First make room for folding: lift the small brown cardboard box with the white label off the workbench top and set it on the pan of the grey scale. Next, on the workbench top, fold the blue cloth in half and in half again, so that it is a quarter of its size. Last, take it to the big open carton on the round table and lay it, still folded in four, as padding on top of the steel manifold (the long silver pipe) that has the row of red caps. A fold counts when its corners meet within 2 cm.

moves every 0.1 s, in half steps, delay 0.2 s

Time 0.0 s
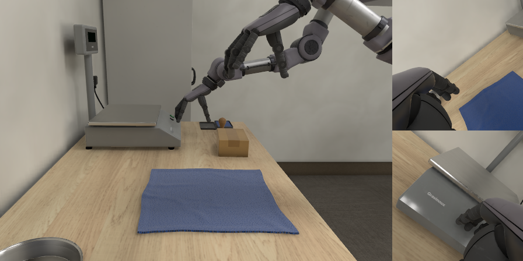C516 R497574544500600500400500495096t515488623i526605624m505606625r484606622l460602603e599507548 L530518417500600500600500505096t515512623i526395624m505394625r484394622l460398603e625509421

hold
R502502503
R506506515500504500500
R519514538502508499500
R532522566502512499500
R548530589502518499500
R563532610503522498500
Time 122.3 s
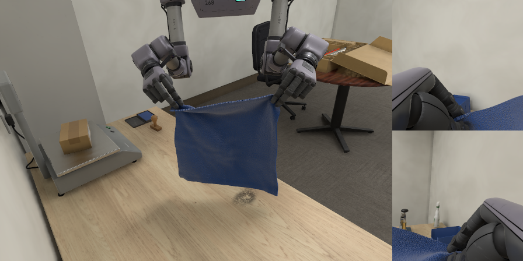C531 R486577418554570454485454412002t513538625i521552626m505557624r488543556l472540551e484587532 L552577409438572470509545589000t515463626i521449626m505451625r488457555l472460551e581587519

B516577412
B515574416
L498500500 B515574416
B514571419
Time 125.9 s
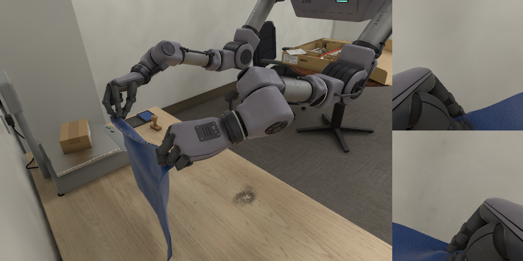C531 R444580411493574433427451453001t512539625i521552626m505558624r488543556l472540551e536567493 L481580357435574518571550550000t515463626i521449626m505452625r488457555l472460551e591567410

R486502491502502502500 L486502491
hold
hold
R500500498
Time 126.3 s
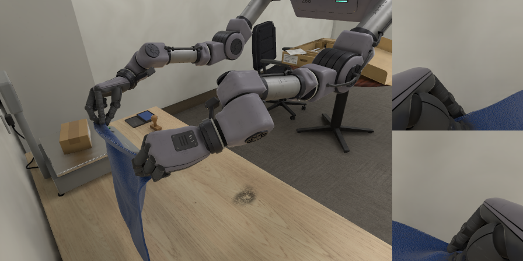C531 R436581406491575434428450453001t512539625i521552626m505558624r488543556l472540551e528557489 L473581351436575516571550549000t515463626i521449626m505452625r488457555l472460551e584557405

hold
hold
hold
hold
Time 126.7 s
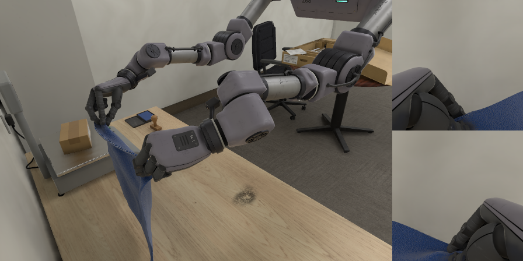C531 R436581406490575434427450453001t512539625i521552626m505558624r488543556l472540551e528557489 L473581351436575516571550549000t515463626i521449626m505452625r488457555l472460551e584557405

hold
hold
hold
hold
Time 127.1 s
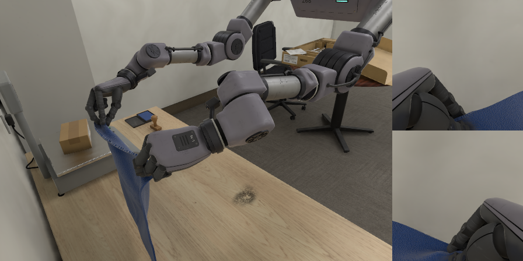C531 R436581406490575434427450453001t512539625i521552626m505558624r488543556l472540551e528557489 L473581351436575516571550549000t515463626i521449626m505452625r488457555l472460551e584557405

hold
hold
hold
hold
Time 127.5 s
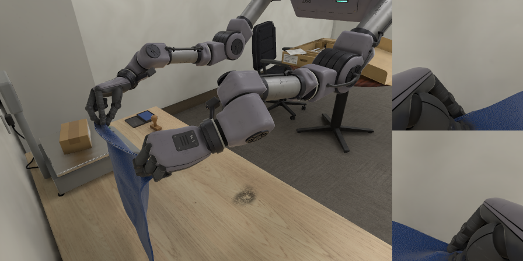C531 R436581406490575434427450453001t512539625i521552626m505558624r488543556l472540551e528557489 L473581351436575516571550549000t515463626i521449626m505452625r488457555l472460551e584557405

R514526509 L514526509
R529552521 L529552519
R545566530 L545568530502500500500
R550554534 L548554534
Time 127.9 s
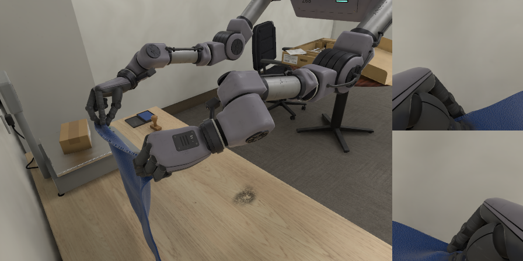C531 R437582406490575434428449453001t512539625i521552626m505558624r488543556l472540551e529558489 L473582351436575516571551549000t515463626i521449626m505452625r488457555l472460551e585559406

R554542536 L554542538
R560538541 L560536541
R562530541 L562532541
R562530541 L562530541
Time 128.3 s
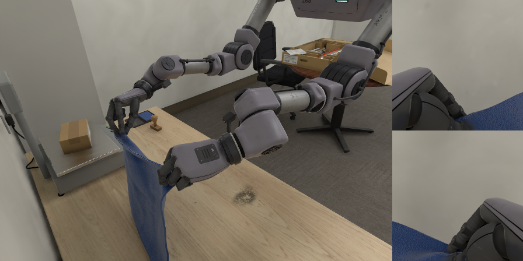C531 R447594413490575435427450453001t512539625i521552626m505558624r488543556l472540551e539570495 L483593358436575516571550550000t515463626i521449626m505452625r488457555l472460551e595570412

R560530539498500500500 L560532541
R560534539 L560534539
R558540540 L558540540
R556544538 L556544538
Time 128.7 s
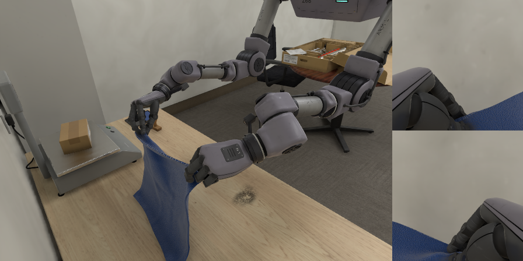C531 R459600421490575434427449453001t512539625i521552626m505558624r488543556l472540551e552580503 L496600366436575516571550550000t515463626i521449626m505452625r488457555l472460551e606580422

R552548536 L552546536
R552552534 L550550534
R549554532 L550554534
R547552532 L549554532
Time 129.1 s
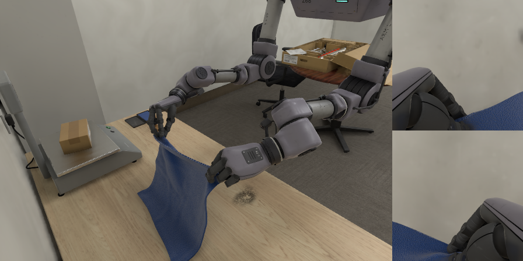C531 R471608429490574434427449454001t512539625i521552626m505558624r488543556l472540551e564586510 L508608374436575516571550550000t515463626i521449626m505452625r488457555l472460551e618586430

R550554534 L549556532
R550556534 L549556532
R547556532 L547554532
R547554532 L547554532
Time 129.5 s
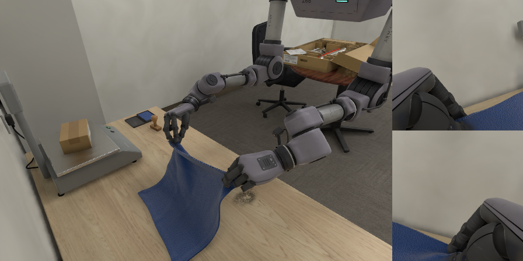C531 R481619436490574434427449454001t512539625i521552626m505558624r488543556l472540551e574589517 L518620381436575516571550550000t515463626i521449626m505452625r488457555l472460551e628589436

R550556534 L550554534
R550554534 L550554534
R548554534 L548554534
R548554534 L547556532
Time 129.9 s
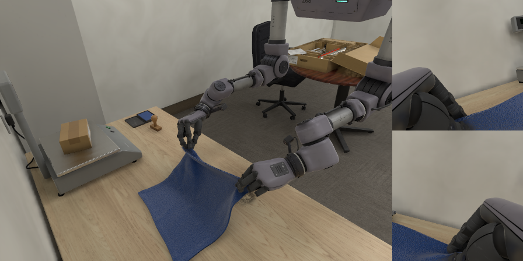C531 R491631442490574434428449454001t512539625i521552626m505558624r488543556l472540551e582590524 L528631388436575516571550550000t515463626i521449626m505452625r488457555l472460551e638590440

R550556534 L549556532
R549554532 L549554532
R547554532 L547554532
R548554534 L550554534
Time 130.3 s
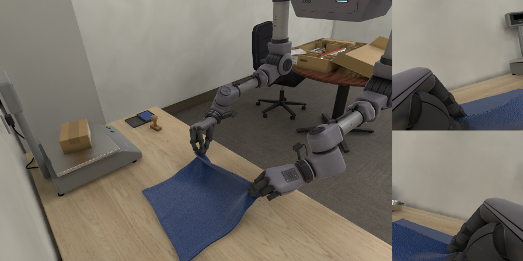C531 R501642449490574434427449454001t512539625i521552626m505558624r488543556l472540551e588590531 L538642394436575516571550550000t515463626i521449626m505452625r488457555l472460551e646590443

R550548536 L552548534
R552542536 L552542536
R549532532 L547530532
R537520524 L537520526
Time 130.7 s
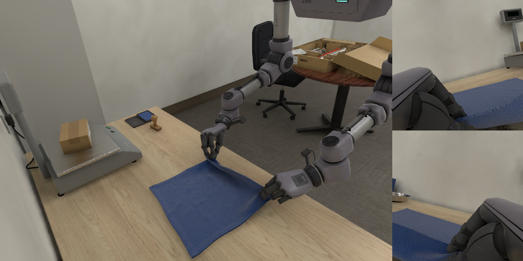C531 R511653456490574434427449454001t512539625i521552626m505558624r488543556l472540551e591589539 L548653401436575516571550550000t515463626i521449626m505452625r488457555l472460551e654589444

R521508513 L521508513
hold
hold
hold
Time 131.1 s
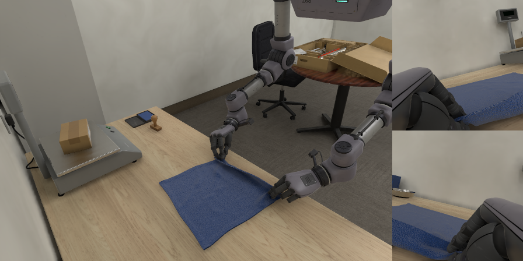C531 R519657461490574434427449454001t512539625i521552626m505558624r488543556l472540551e594588544 L556657407436575516571550550000t515463626i521449626m505452625r488457555l472460551e661588445

hold
Rt504508497i500495498m500500499r500499502l500500501 Lt501487495i500505498m500500498r500501502l500501501
Rt503495499i501508500m500507500r500499505l500499504 L500500500t500501498i501491500m500488500r500502506l500501504
Rt503486500i501513499m500512501r500497509l501498508 Lt500512499i502481500m500479501r500501507l501502508
Rt503484500i502519499m500512501r500499506 Lt500515499i502480499m500479501r500500507
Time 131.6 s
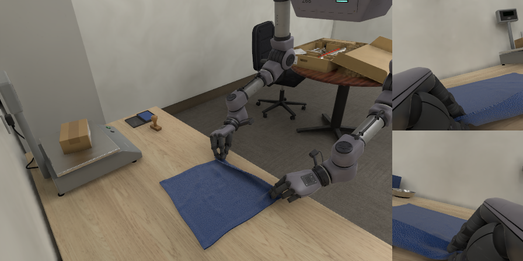C531 R519657461490574434427449454002t512538625i521552626m505558624r488543556l472540551e594588544 L556657406436575516571550550000t515464626i521449626m505451625r488457556l472460551e661588445

Rr500499505 Lr500501505
Lt500506500m500495500r500501504
Rt499495500i500502500 Li500499500r500501502l500500501
Rt499495501
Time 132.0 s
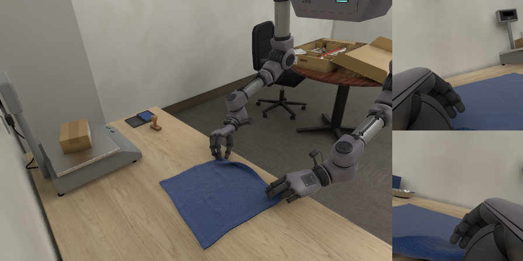C531 R519657461490574434427449454029t516526624i522569625m505571625r489541564l473538559e594588544 L556657406436575516571550550031t515476624i523430625m505429625r489459564l473462559e661588445

Rt499495501
Rt499494501 Lt499502500
hold
Rt498494501 Lt499503501
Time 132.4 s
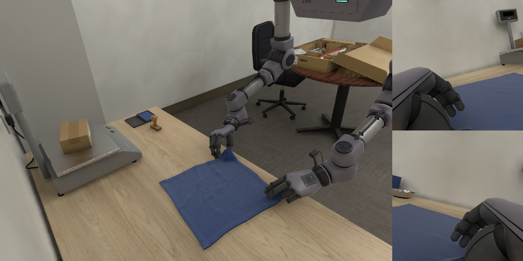C531 R519657461490574434427449454032t516524624i523571625m505572625r489540566l473538559e594588544 L556657406436575516571550549033t515477624i523429625m505428625r489460566l473462560e661588445

R502500504t498492501i500501500m500501500 L504498500t499505501i500498500m500499500
R505478522502500498500t498489501i500503500m500503500 L520476497t499507501i500497500m500497500
R508450542504502494500t498489501 L540450492504498496500t499507500
R506432542507502488500t499496500 L542434490508498490500t500503500
R497432528509504484500t501503500 L525432487511496485500t500499500
R487428517513506479500 L511428482515494481500
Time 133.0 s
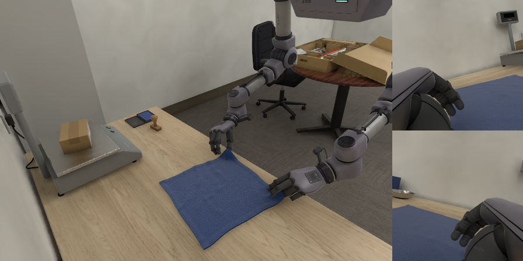C531 R520652465491575435426451453044t514515625i523574625m505574625r489540566l473538559e598587547 L560652406437575517571549550041t514482625i523426625m505426625r489460566l473462560e666587447

R487428517515506475500t501504499 L509428482517494477500
R487428515517508473500 L509428482519492475500
R485428515517508471500t500501500 L505426480519492473500
R487428513517508471500 L505428480519492473500
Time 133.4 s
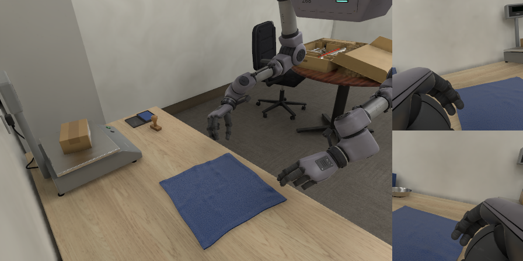C531 R519639471501581441419466452041t515518625i523574625m505574625r489540566l473538559e606585547 L564639403446581523575534556041t515482625i523426625m505425625r489460566l473462560e668585454

R485430513517506473500 L505428482519494475500
R485430513517506473500 L507428482519494475500
R485428513517506471500 L507428482519494473500
R488440511515504475500 L505440486517494477500
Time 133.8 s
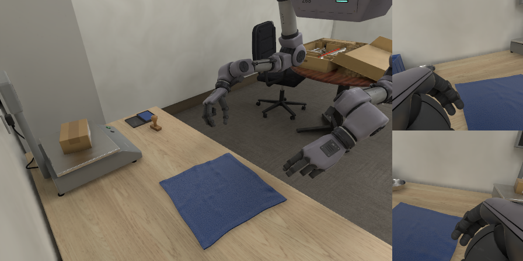C531 R517624474515586451412488453041t515519625i523574625m505574625r489540566l473538559e604586544 L567624400459586532576512563041t515482625i523426625m505425625r489460566l473462560e665586453

R494468504 L502468492509498488500
R500490502504500496500 L502490498
hold
hold
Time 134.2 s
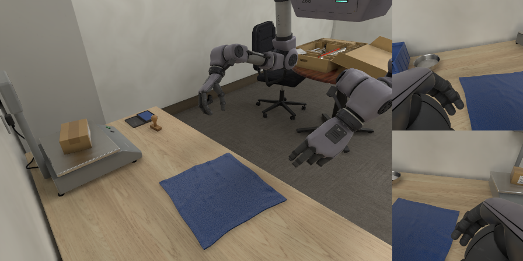C531 R515613476526587458410506456041t515519625i523574625m505574625r489540566l473538559e596588542 L568613397470587540574495567041t515482625i523426625m505425625r489460566l473462560e661588446

hold
hold
L498500500
hold
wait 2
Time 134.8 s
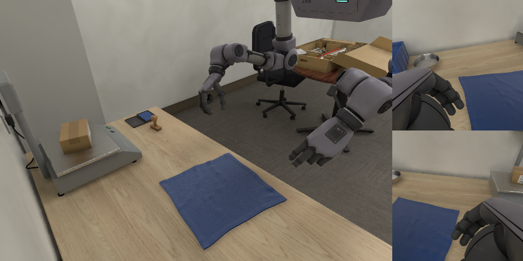C531 R515613477527587458410506456041t515519625i523574625m505574625r489540566l473538559e596588542 L568613397471587540575494566041t515482625i523426625m505425625r489460566l473462560e660588446

R485524477498498502500 L470524495498504502500
R470548455496496506500 L439548489496508506500
R457558442494496508500 L421558483494510508500
R462556446496498510500 L427556485492508506500
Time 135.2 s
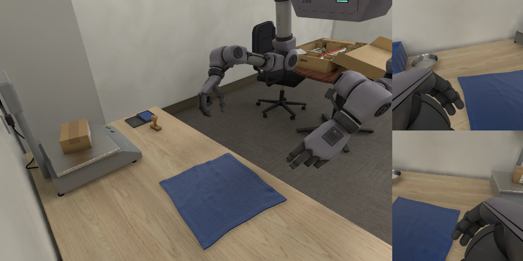C531 R514617474526587458411505455041t515519625i523574625m505574625r489540566l473538559e595588541 L564616397471587540576495565041t515482625i523426625m505425625r489460566l473462560e658588446

R464560446496498510500 L425558487492508506500
R462558446496498510500 L425556485492510506500
R462560444496498508500 L423558483492510506500
R462558444496498510500 L425558485494508506500
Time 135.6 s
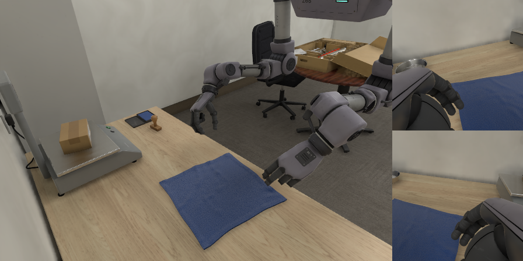C531 R505628463522587456412499453041t515519625i523574625m505574625r489540566l473538559e590589530 L549628394469587538580502560041t515482625i523426625m505425625r489460566l473462560e645590444

R464562446496496510500 L427562487494508508500
R468564451496498508500 L433564487494508506500
R476574465496498506500 L450576490494506504500
R485578481498500504500 L468580493
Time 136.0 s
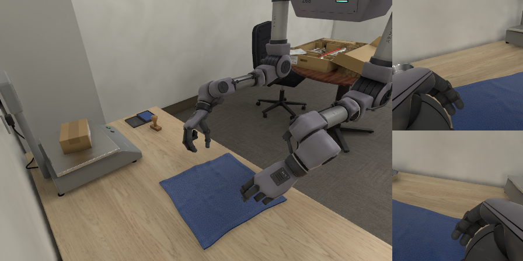C531 R497641451518587455413492451041t515519625i523574625m505574625r489540566l473538559e583589522 L534640391468587537584508554041t515482625i523426625m505425625r489460566l473462560e632589439

R496564494 L490568498498500502500
R500544498 L498546498498500502500
R500520500 L502522498
hold
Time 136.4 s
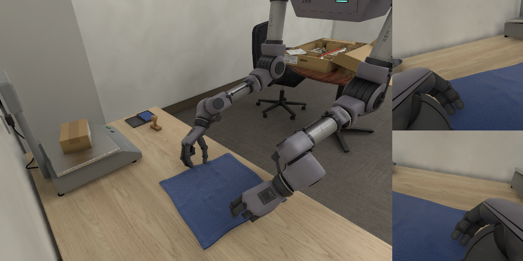C531 R494654447516587454414490451041t515519625i523574625m505574625r489540566l473538559e575589518 L528655390467587537585510552041t515482625i523426625m505425625r489460566l473462560e623587432

hold
R500500500
hold
R498504498 L498504498
R498508498500500502500 L496508498
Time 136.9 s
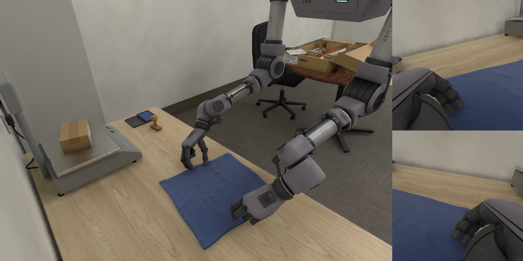C531 R494656448516587454414490451041t515519625i523574625m505574625r489540566l473538559e574589517 L528656389467587536585511552041t515482625i523426625m505425625r489460566l473462560e623587432

R498512500 L496510496
R500512500 L500510498
R500510500 L502510500
R500508500 L500510500
